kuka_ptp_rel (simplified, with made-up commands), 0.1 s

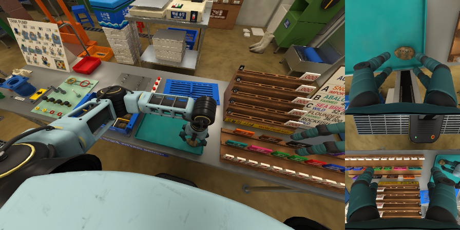R joints 109 90 -71 136 119 -115 -38, 283 -314 312, 0 0 -100, 0 100 0, 112, tips 19 -66 131, 19 66 131, -19 66 131, -19 -66 131. L joints 64 15 -83 111 -114 99 -6, 335 -24 71, 0 1 -100, -14 -99 -1, 48, tips 19 32 131, 19 -32 131, -19 -32 131, -19 32 131. Torso joints 686. Base. Camera 125 16 573, 52 14 -84, 25 -97 0

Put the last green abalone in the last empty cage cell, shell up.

R: PTP_REL {A1 -0.01, A2 0.06, A3 -0.01, A4 -0.01, A5 -0.02, A6 0.00, A7 -0.07}
L: PTP_REL {A1 -0.02, A2 -0.09, A3 -0.12, A4 -0.12, A5 -0.07, A6 -0.10, A7 0.01}
L: GRIP(48.3)
